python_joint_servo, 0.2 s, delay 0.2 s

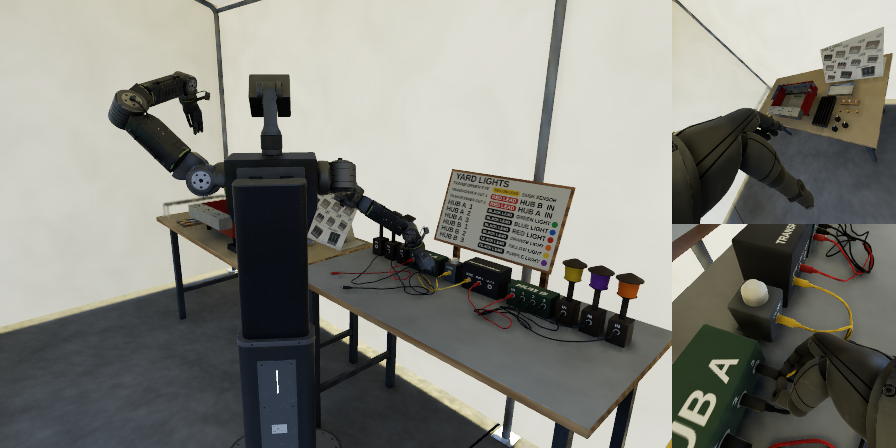R joints 70 6 122 79 -69 -32 65, 383 -603 859, 57 -20 -80, -77 -47 -43, 0, tips 14 30 90, 16 44 92, 5 37 55, -8 34 50, -18 33 45. L joints -8 131 35 97 116 -70 30, 479 307 1427, 0 0 -100, -100 0 0, 81, tips 13 10 103, 18 -89 104, 3 -90 105, -11 -90 102, -24 -88 86. Torso joints 853. Base. Camera -1325 -78 1570, 96 -8 -28, -8 -100 0
right.servo_j([1.224, 0.108, 2.129, 1.380, -1.209, -0.566, 1.129])
right.gripper.move(0.000)
right.move_thumb(0.014, 0.030, 0.090)
right.move_index(0.016, 0.044, 0.092)
right.move_middle(0.005, 0.037, 0.055)
right.move_ring(-0.008, 0.034, 0.050)
right.move_little(-0.018, 0.033, 0.045)
left.servo_j([-0.146, 2.281, 0.605, 1.697, 2.032, -1.226, 0.516])
left.gripper.move(0.081)
left.move_thumb(0.013, 0.010, 0.103)
left.move_index(0.018, -0.089, 0.104)
left.move_middle(0.003, -0.090, 0.105)
left.move_ring(-0.011, -0.090, 0.102)
left.move_little(-0.024, -0.088, 0.086)
torso.move(0.853)
base.move(0.000, 0.000, 0.000)

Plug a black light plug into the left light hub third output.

right.servo_j([1.218, 0.133, 2.120, 1.327, -1.262, -0.565, 1.185])
right.move_thumb(0.015, 0.039, 0.085)
right.move_index(0.018, 0.035, 0.087)
right.move_middle(0.005, 0.038, 0.053)
right.move_ring(-0.008, 0.035, 0.048)
right.move_little(-0.018, 0.035, 0.043)
left.servo_j([-0.152, 2.287, 0.607, 1.694, 2.033, -1.223, 0.517])
